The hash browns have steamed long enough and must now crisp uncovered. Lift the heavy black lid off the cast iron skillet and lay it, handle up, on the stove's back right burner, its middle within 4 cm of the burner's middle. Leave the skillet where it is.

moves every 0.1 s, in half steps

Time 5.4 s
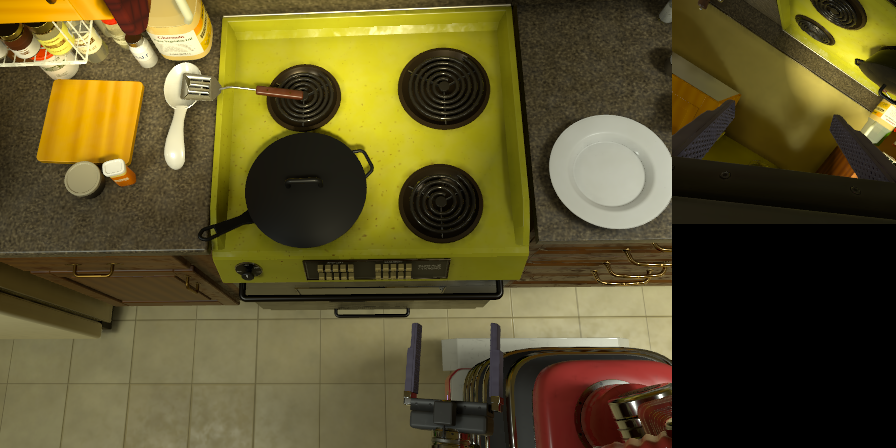C573 R535769286511507599409541508128

R500498500
R499498503499502503500
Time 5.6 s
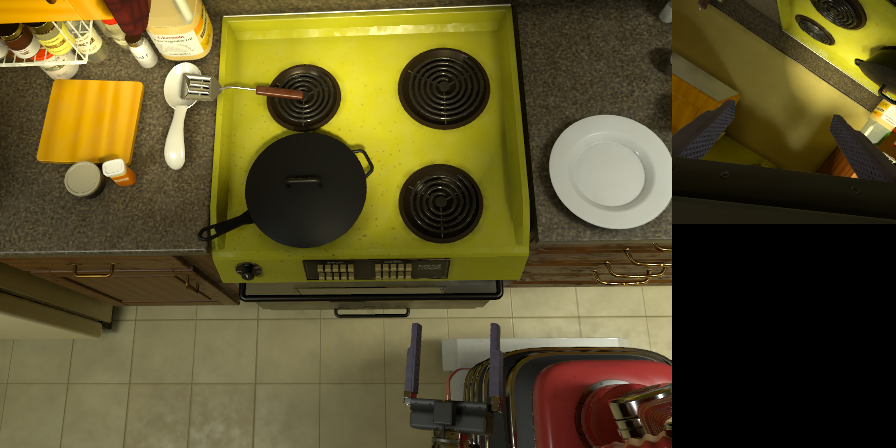C573 R534769286511507599409541508128

R495500509496504506500
R489504520492506512500
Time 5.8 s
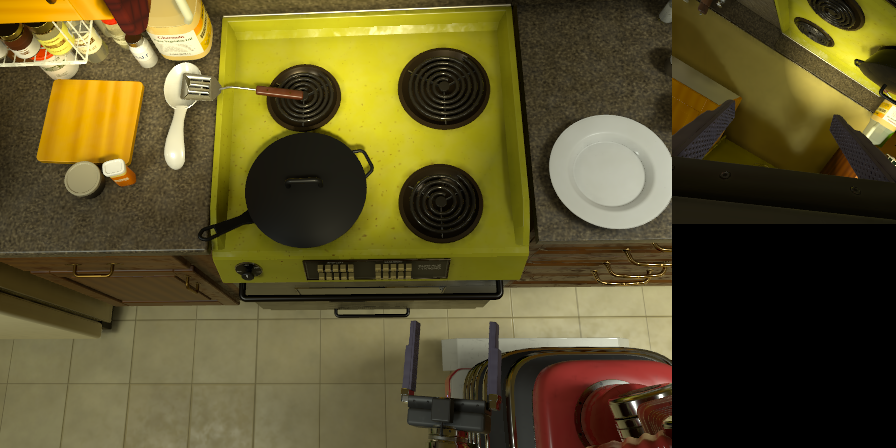C573 R534770287513509599408538509128

R484508532489510520493
R476512544483518530500
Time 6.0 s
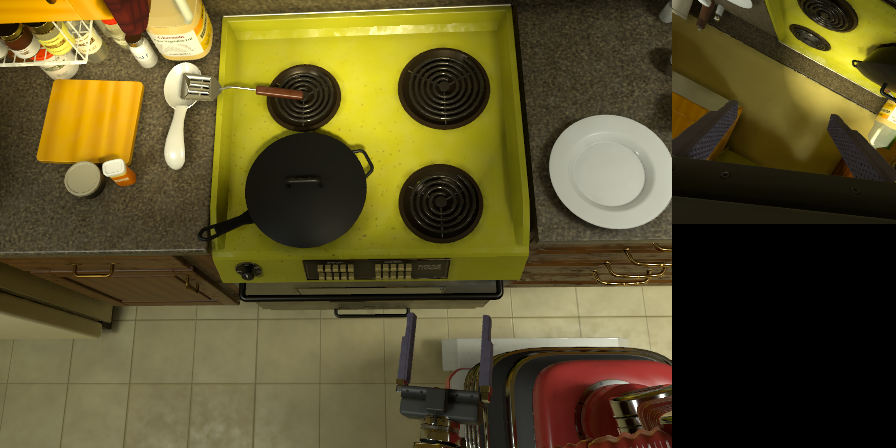C573 R532771291517515597406531511121

R467516554477522537491
R461518564475524542500
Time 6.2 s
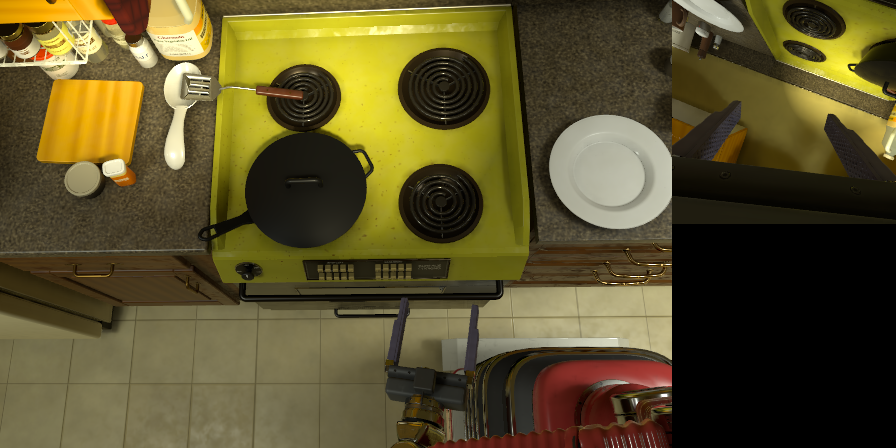C573 R528773298523526594403519518112

R458522567474524545488
R455522566472526545500
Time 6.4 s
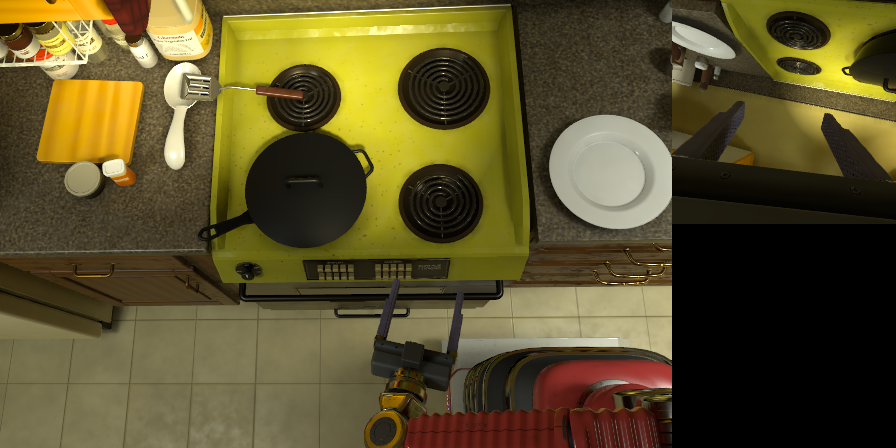C573 R524775303525536590403508524103

R453522565472526545484
R452520568473524547500
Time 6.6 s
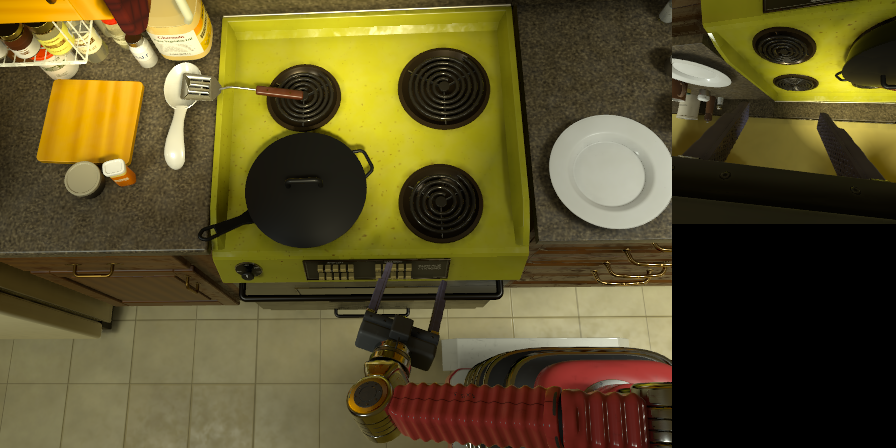C573 R519778310527550582406496534091

R452520568473524547483
R451520566473526547500
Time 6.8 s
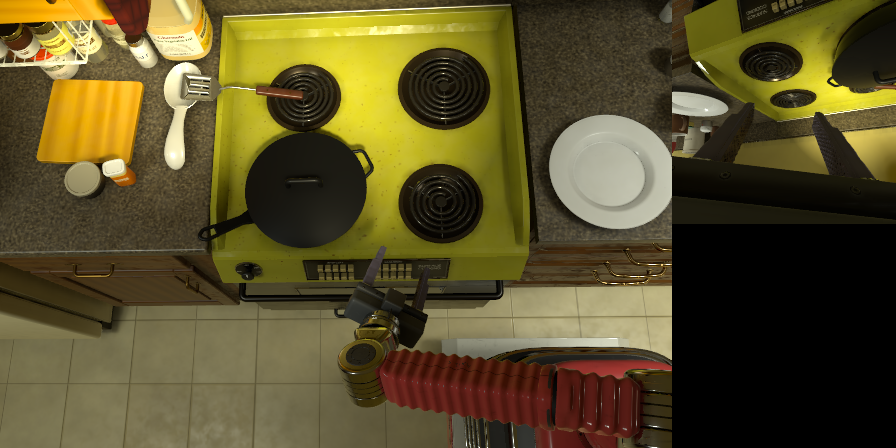C573 R512781319524565572413481546075

R450520564473526547485
R450518564473526547500
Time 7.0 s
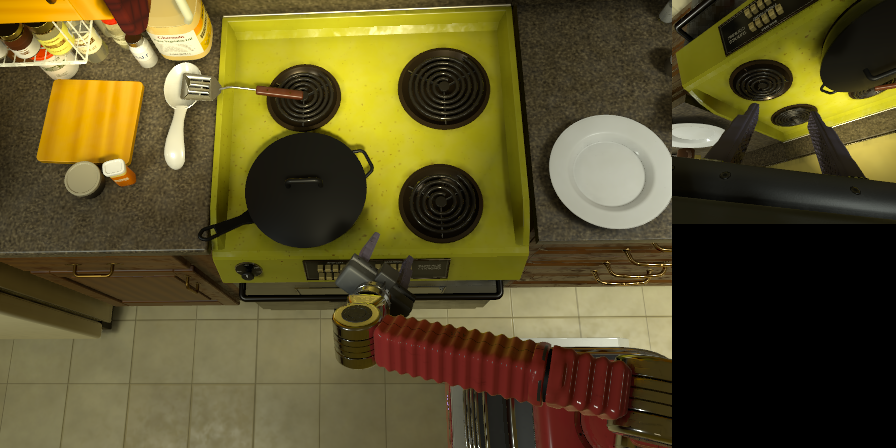C573 R507784326519576562423473557063

R448518565473524547489
R446518566473524547500
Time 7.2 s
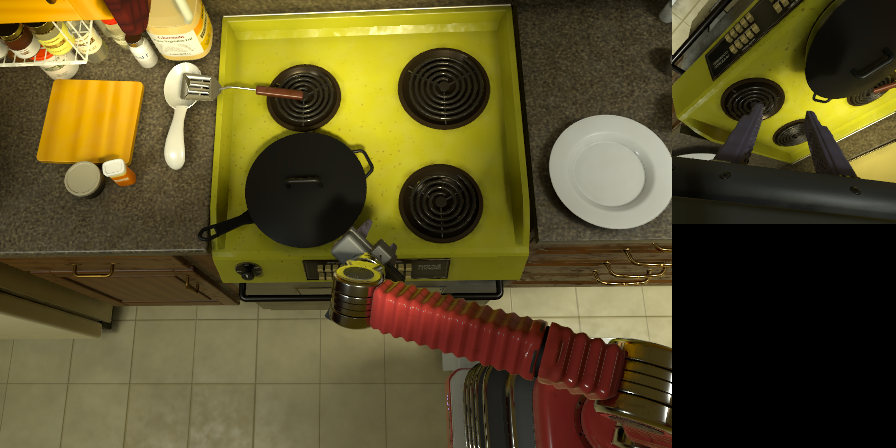C573 R501786332511584553434467567055

R446516564473526547495
R444516565473526547500
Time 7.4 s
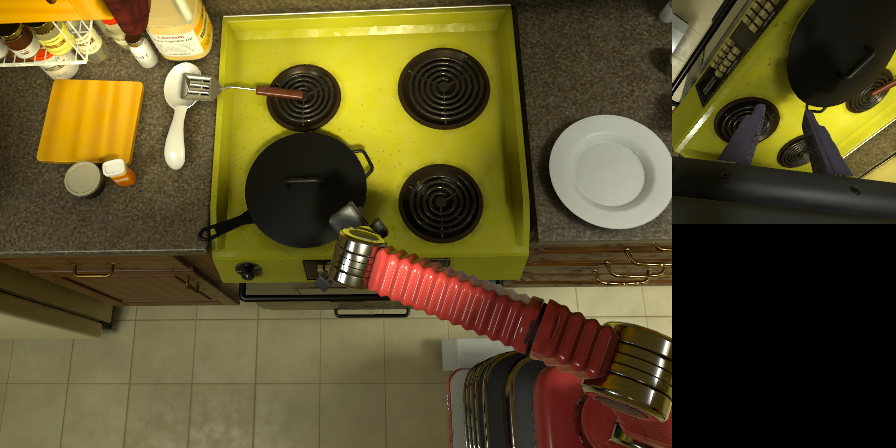C573 R495788339502590543447464577050

R445514567473526547500
R445514567474526549500
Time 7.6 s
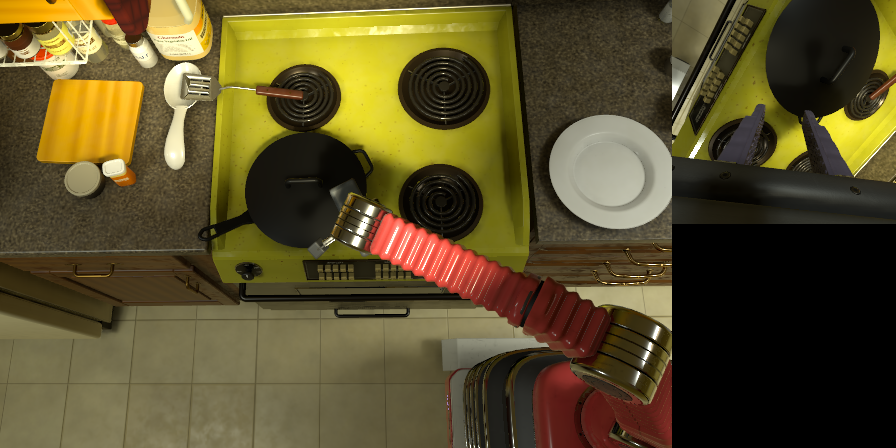C573 R489790346490594534461465585050

R444512565474526549500
R444512565473526547500
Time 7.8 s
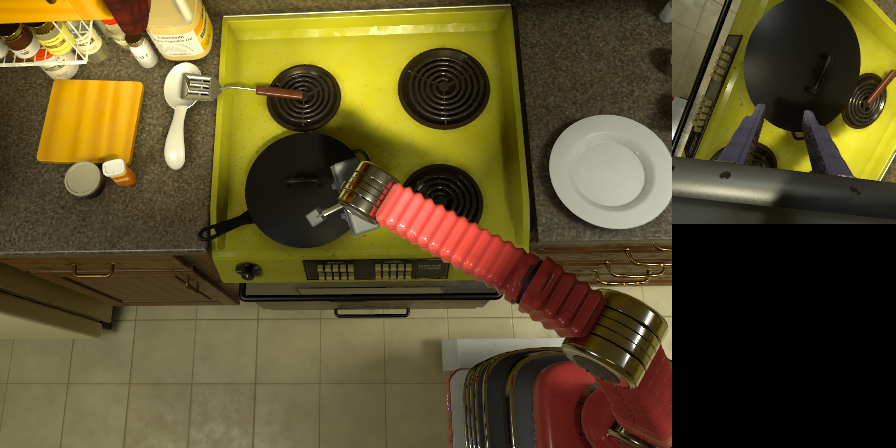C573 R483791353477594526476469592050

R446510564474524545500
R453508556479522540500
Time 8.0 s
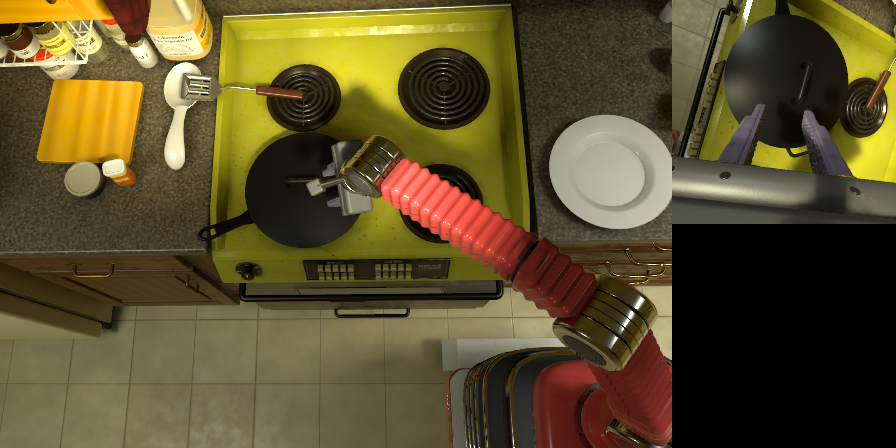C573 R478792358468592521486473595050

R461504544483518534500
R473502532487512525500
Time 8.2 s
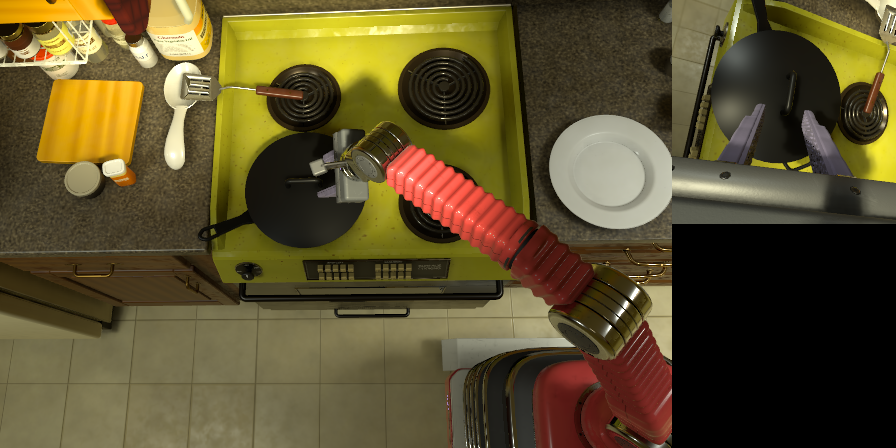C573 R473793364456588517497480598050

R483502521491508515500
R492498510495504509500
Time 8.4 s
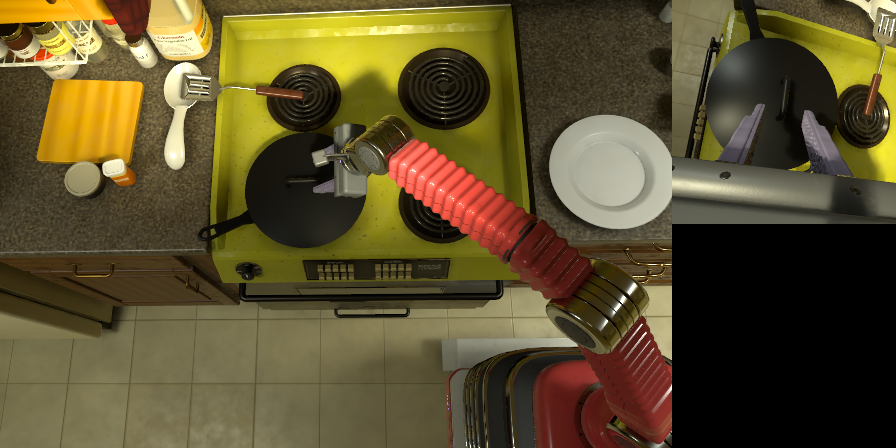C573 R471794366453587515501483599050

R497498503
hold
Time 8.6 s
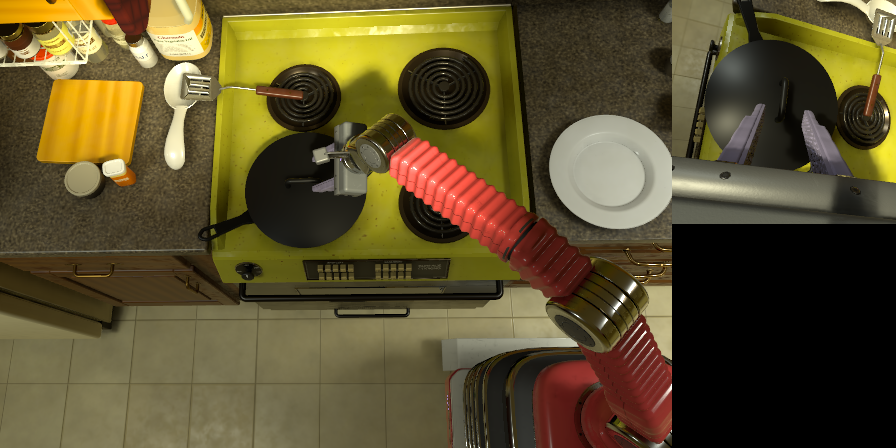C573 R471794366452586515501483599050

hold
hold
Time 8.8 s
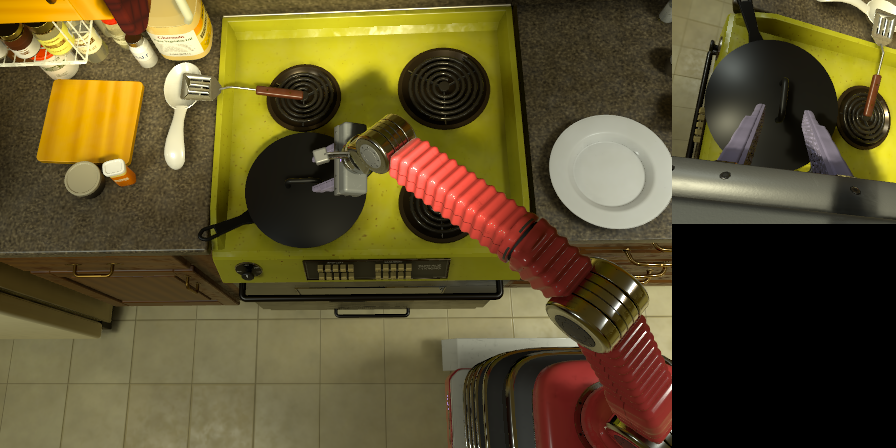C573 R471794366452586515501483599050

hold
hold
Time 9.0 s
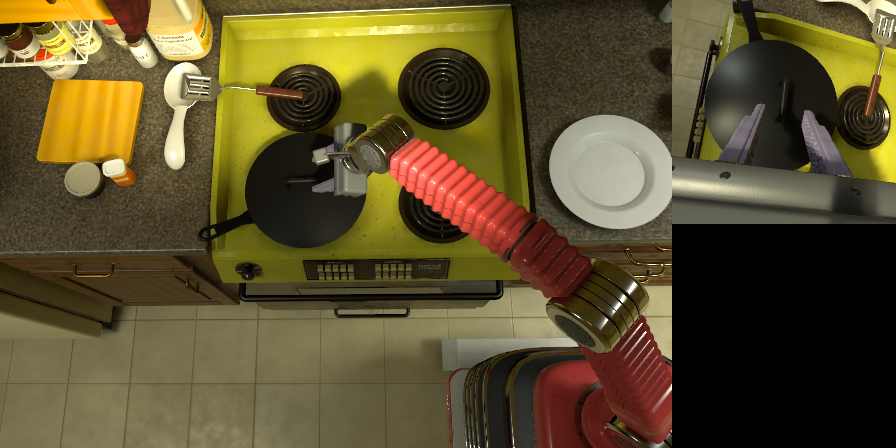C573 R471794366452586515501483599050

R499494498
hold
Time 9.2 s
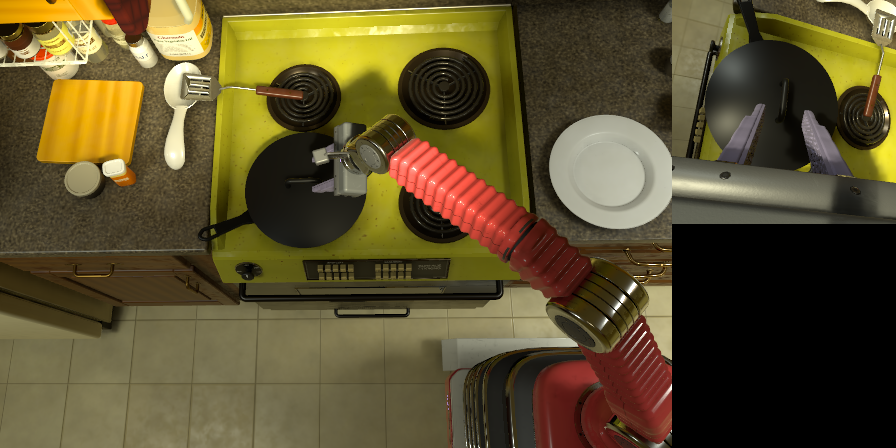C573 R471793366452586515501483599050

hold
R500498500500500500503
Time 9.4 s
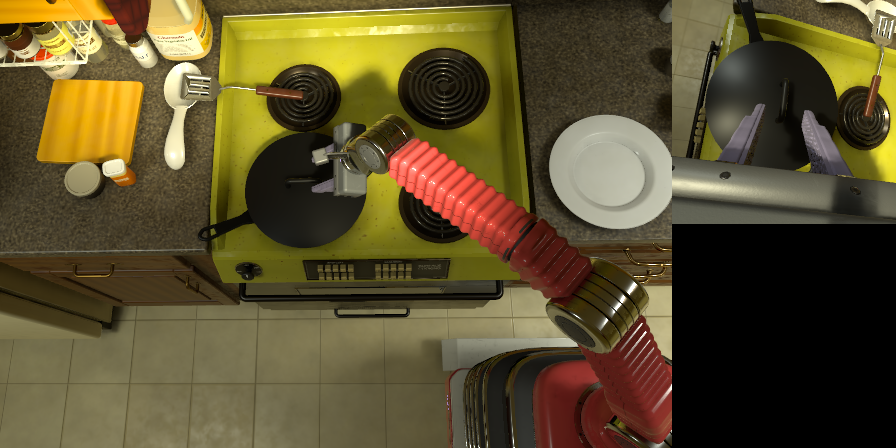C573 R471793366452586515501483599050

R498504501
R493512503500500500493
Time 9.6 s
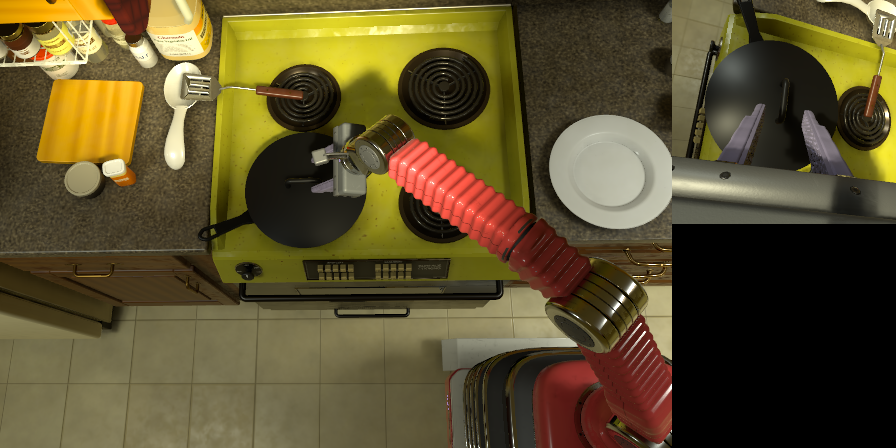C573 R471794366452586515501483599050

R483524506
R475536507500500500487
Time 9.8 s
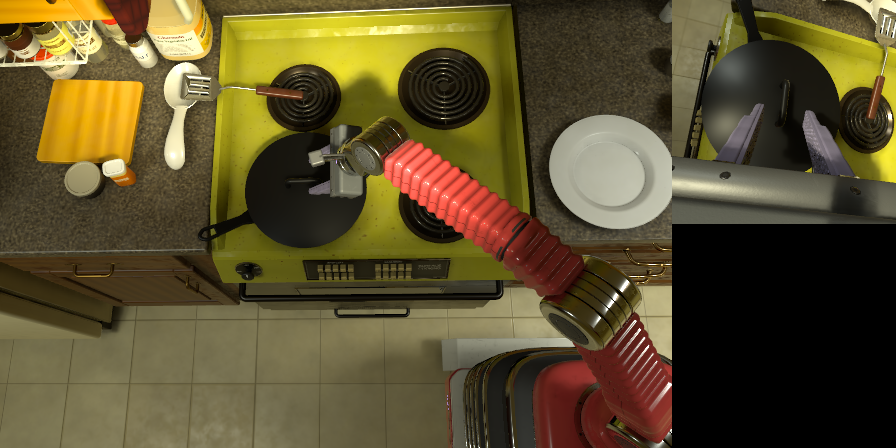C573 R468798367452586515501483599053

R471542509
R471544509
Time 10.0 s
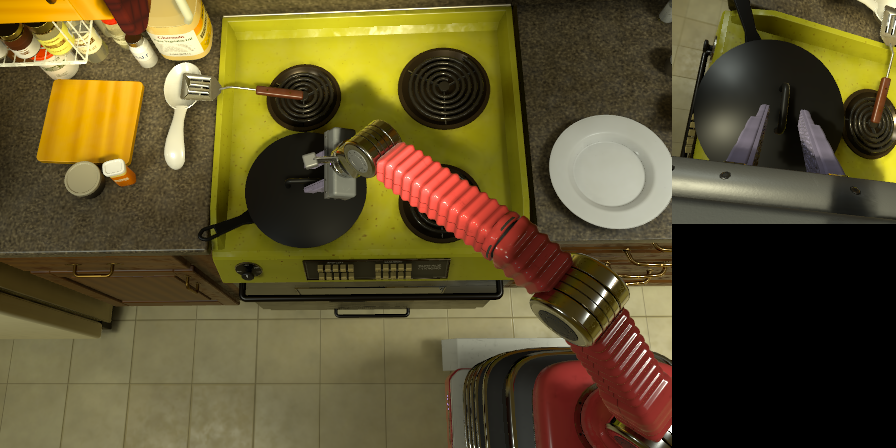C573 R465803368452586515501483599037

R473538508
R476532506501500502500
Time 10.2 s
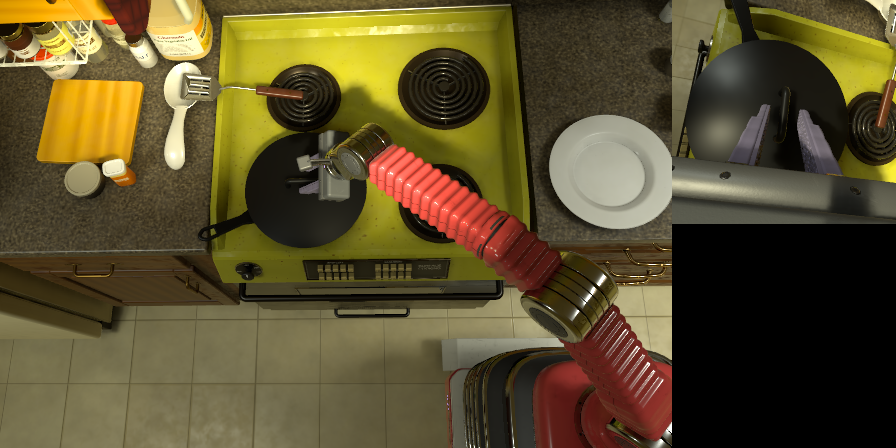C573 R462807369452586515501483599037

R485524505
R488514503
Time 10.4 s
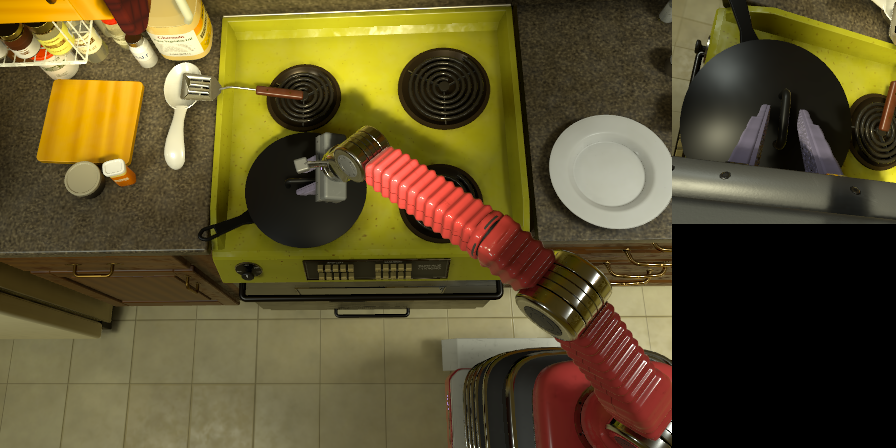C573 R461810369452586515501483599037

hold
hold
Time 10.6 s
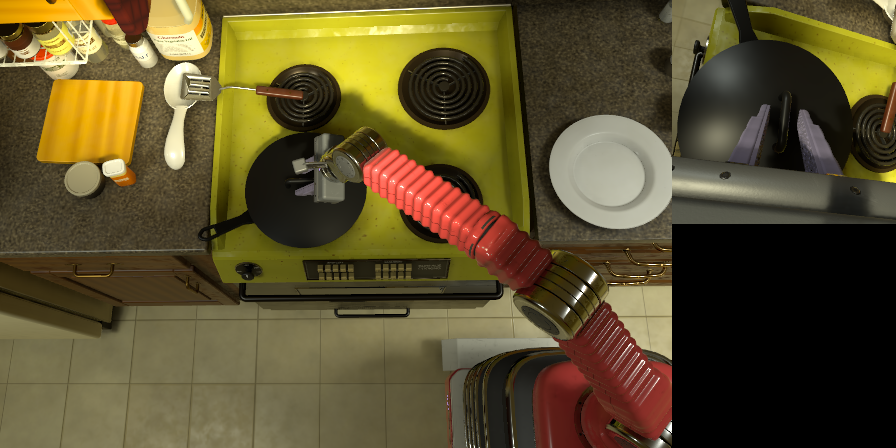C573 R460810369452586515501483599037

hold
R501498502500500500462
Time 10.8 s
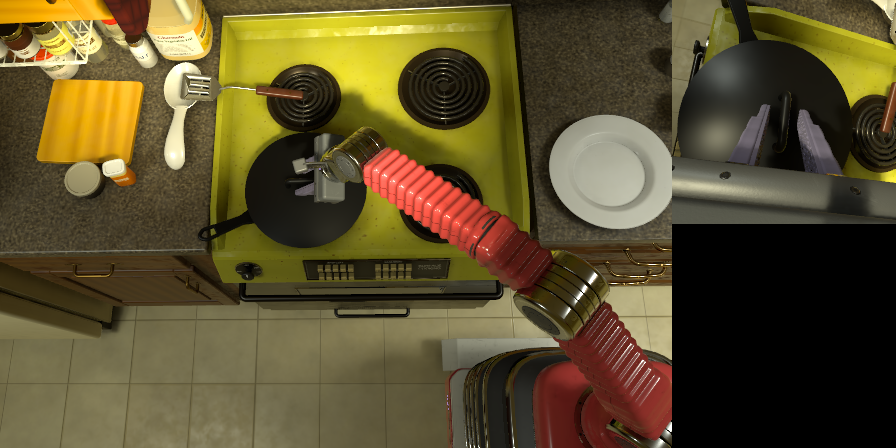C573 R460810369451586515501483599037

hold
R502496499
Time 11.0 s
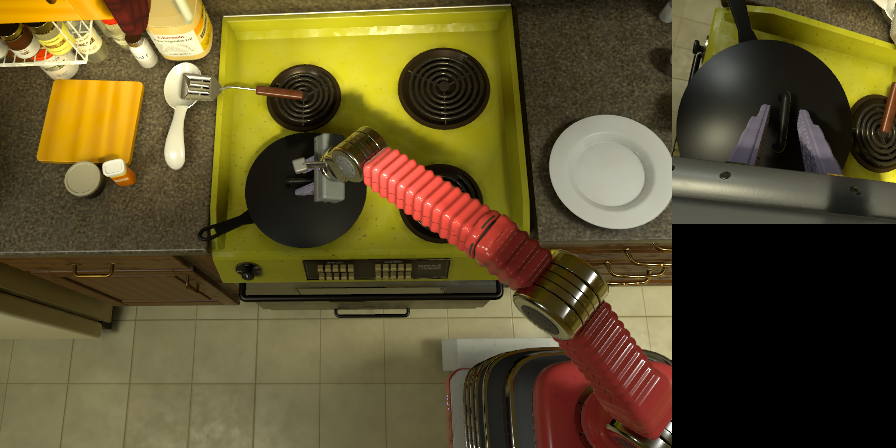C573 R460810369452586515501483599037

hold
hold
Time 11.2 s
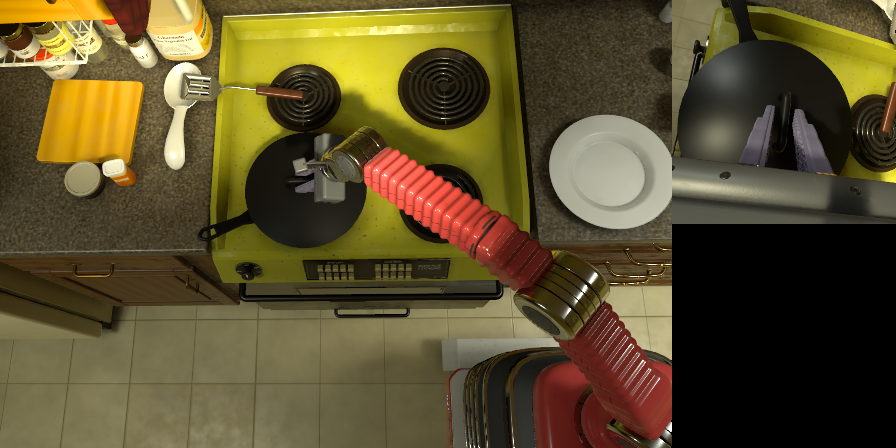C573 R460810369451586515501483599021

hold
hold
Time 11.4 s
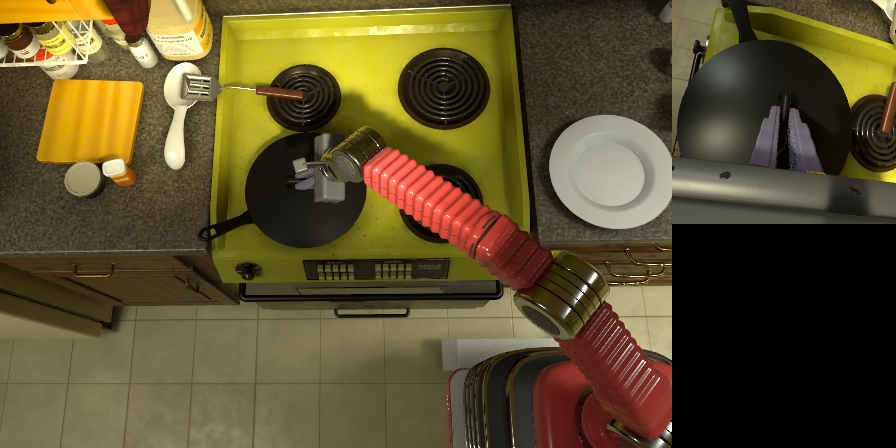C573 R460810369451586515501483599012

hold
hold
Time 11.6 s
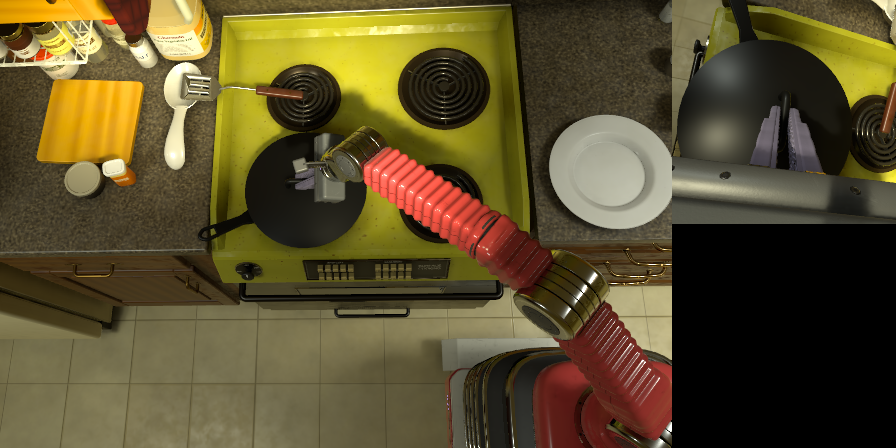C573 R460810369452586515500483599012

hold
R500488500
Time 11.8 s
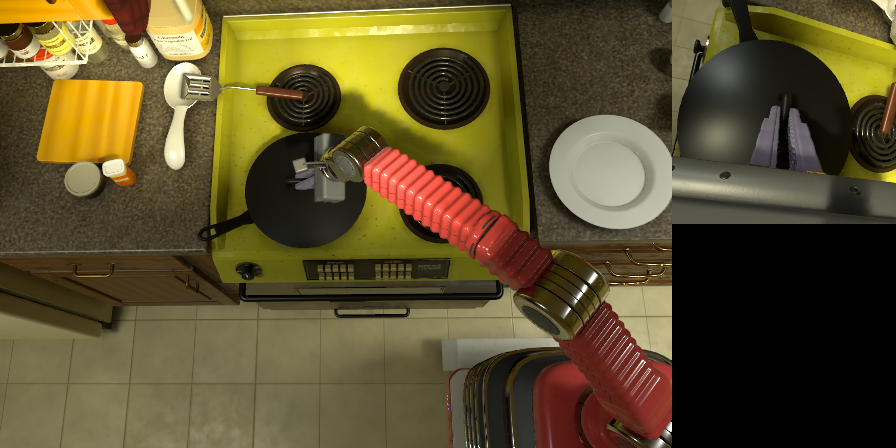C573 R460810369452586515500483599012

R500478500
R500460500
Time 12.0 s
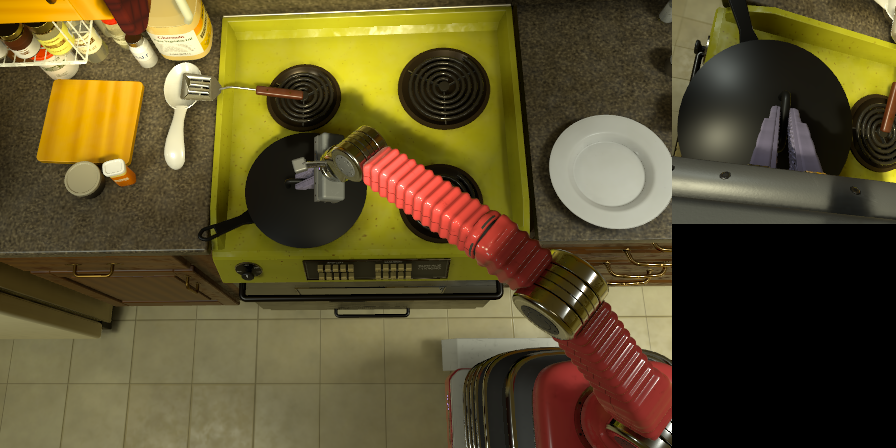C573 R460809369452587515501484599012

R501440502
R501428502
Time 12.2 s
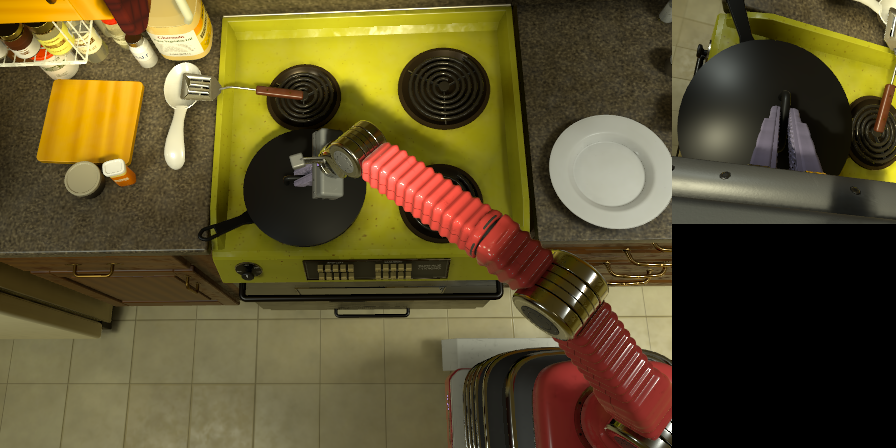C573 R460804369453587515501484599012

R503422501
R502436499
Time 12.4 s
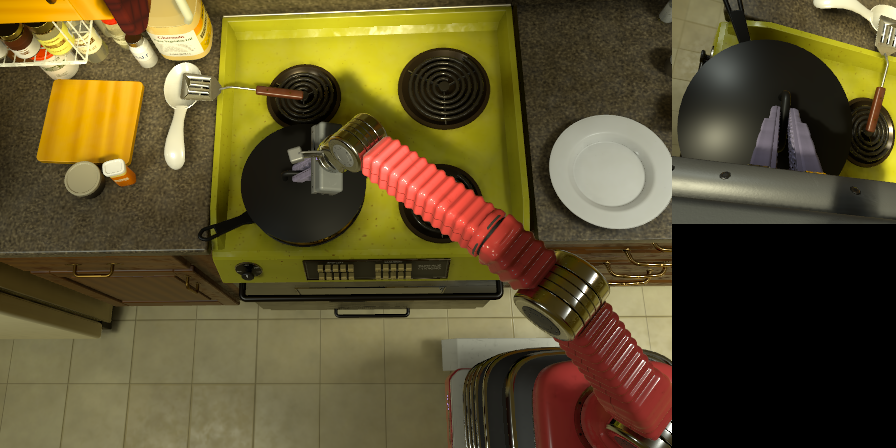C573 R460797369452587515501484599011

R502456499
R502478499
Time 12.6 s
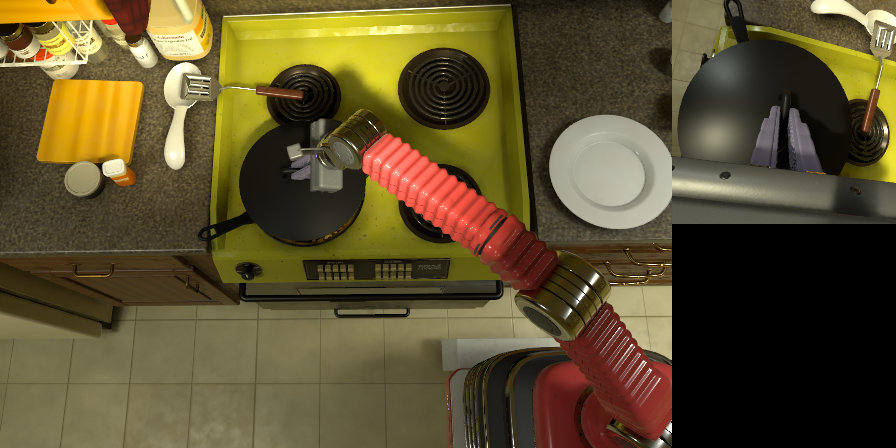C573 R460795369452586515501483599011

hold
hold
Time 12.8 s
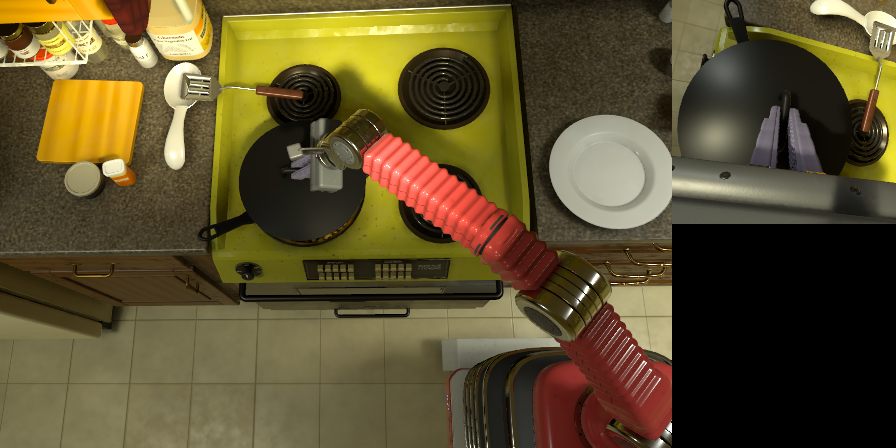C573 R460794369452586515501483599011

R509488505
R519488513501502502500
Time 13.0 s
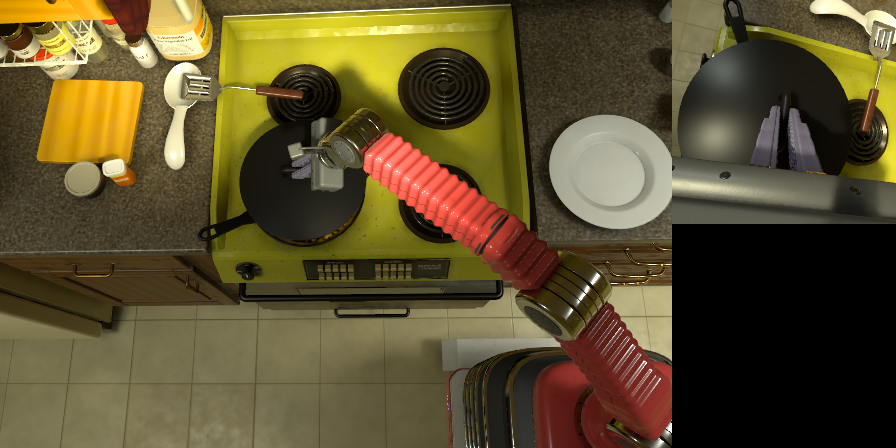C573 R461794370452586515501483599011

R534488526501504502500
R546488534501506502500
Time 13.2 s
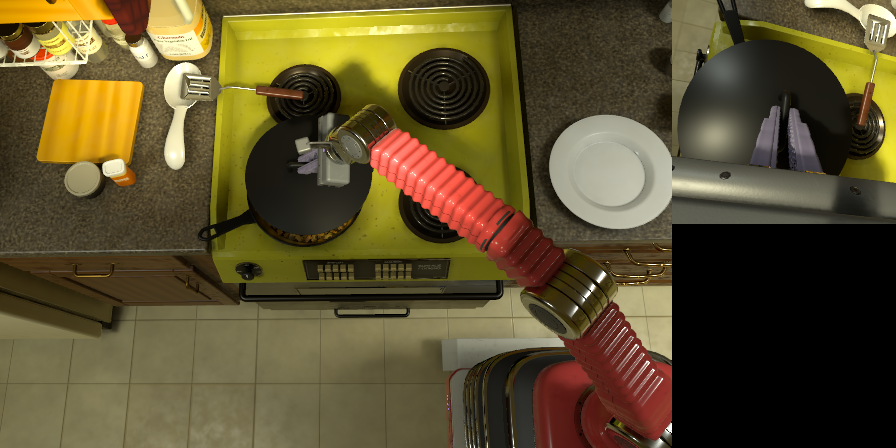C573 R465795373452586516503483599011

R563488548500508500500
R577488559500510500500
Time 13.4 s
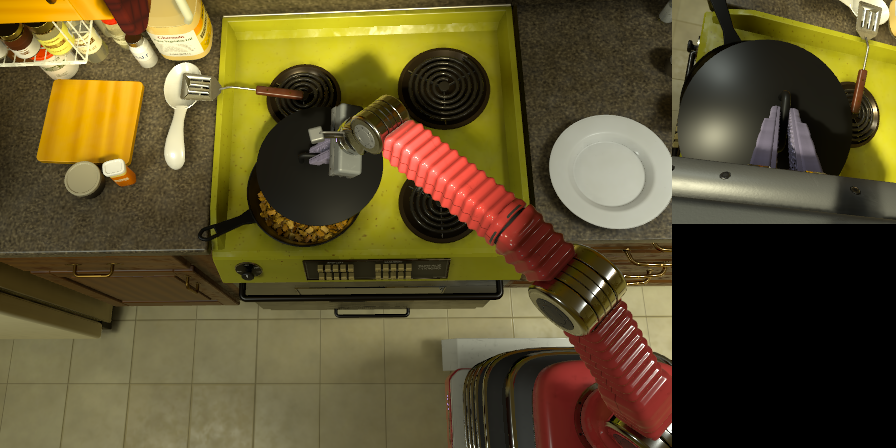C573 R472794379453586517506484598011

R585488567500514500500
R588488568503516501500
